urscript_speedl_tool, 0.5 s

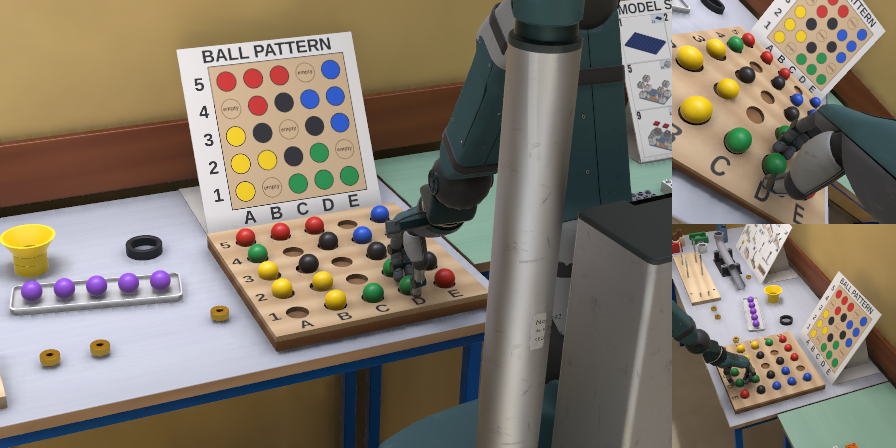R 111 766 1375, -1 100 2, -29 -3 96, 30, tips 15 24 125, 24 68 126, 6 70 125. Base. Camera 1570, 0 44 90, 100 -1 0

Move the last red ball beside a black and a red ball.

speedl(in_tool([-0.060, 0.009, -0.054, 0.00, 0.00, 0.14]), a=5)
rq_move(147)
set_thumb([0.002, -0.004, 0.000])
set_index([-0.002, 0.006, 0.000])
set_middle([0.000, 0.004, 0.000])
set_base([0.000, 0.000, 0.000])
